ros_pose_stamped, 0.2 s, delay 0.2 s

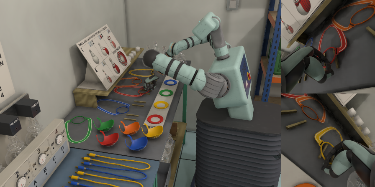R 567 -287 814, 0 0 -100, 99 11 0, 0, tips 15 32 90, 16 43 91, 6 38 53. L 533 0 813, 0 0 -100, -87 -49 0, 0, tips 15 -37 88, 15 -48 94, 5 -38 52. Base. Camera -48 1399 1596, 37 -80 -47, -92 -40 -5
right_pose: {position: {x: 0.5674, y: -0.2866, z: 0.8141}, orientation: {x: 0.666, y: 0.746, z: 0.000, w: 0.001}}
right_gripper: {position: 0.0000}
right_thumb: {thumb_x: 0.0147, thumb_y: 0.0319, thumb_z: 0.0902}
right_index: {index_x: 0.0159, index_y: 0.0434, index_z: 0.0915}
right_middle: {middle_x: 0.0056, middle_y: 0.0376, middle_z: 0.0531}
left_pose: {position: {x: 0.5326, y: -0.0001, z: 0.8130}, orientation: {x: 0.863, y: -0.505, z: -0.002, w: 0.001}}
left_gripper: {position: 0.0000}
left_thumb: {thumb_x: 0.0154, thumb_y: -0.0366, thumb_z: 0.0882}
left_index: {index_x: 0.0149, index_y: -0.0478, index_z: 0.0943}
left_middle: {middle_x: 0.0054, middle_y: -0.0377, middle_z: 0.0524}
base: {forward: 0.0000, left: 0.0000, turn_left: 0.000}

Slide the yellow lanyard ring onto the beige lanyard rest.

right_pose: {position: {x: 0.5646, y: -0.2903, z: 0.8124}, orientation: {x: 0.666, y: 0.746, z: 0.000, w: 0.001}}
right_gripper: {position: 0.0001}
right_thumb: {thumb_x: 0.0156, thumb_y: 0.0376, thumb_z: 0.0870}
right_index: {index_x: 0.0169, index_y: 0.0384, index_z: 0.0883}
right_middle: {middle_x: 0.0056, middle_y: 0.0377, middle_z: 0.0531}
left_pose: {position: {x: 0.5370, y: 0.0010, z: 0.8181}, orientation: {x: 0.871, y: -0.491, z: 0.008, w: -0.008}}
left_gripper: {position: 0.0006}
left_thumb: {thumb_x: 0.0154, thumb_y: -0.0378, thumb_z: 0.0879}
left_index: {index_x: 0.0170, index_y: -0.0365, index_z: 0.0879}
left_middle: {middle_x: 0.0054, middle_y: -0.0377, middle_z: 0.0523}
base: {forward: 0.0001, left: -0.0001, turn_left: 0.000}
